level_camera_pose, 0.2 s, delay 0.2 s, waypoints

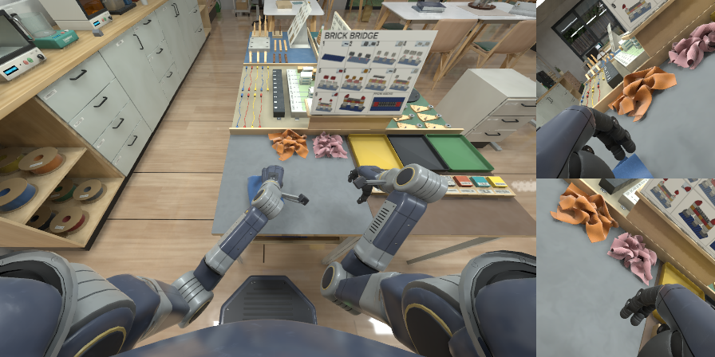R 302 521 325, -1 100 0, 0 0 100, 70, tips 15 4 124, 24 89 125, 6 89 125, -10 40 66, -21 39 60. L 36 588 405, 4 93 36, -13 36 -92, 32, tips 15 -23 124, 23 -70 125, 6 -70 125, -10 -40 66, -21 -39 59. Base. Head 0 54. Camera 645, 0 81 58, 100 0 0
R576630331499600500500500600070t500500500i500500500m500500500r500500500l500500500 L509647351504593536487536408032t500500500i500500500m500500500r500500500l500500500 B500500500 E500500

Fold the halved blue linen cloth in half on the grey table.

R576630331500600500500500600070i500501500l500500499 L509647338499593538502538408033t500499500 B500501500
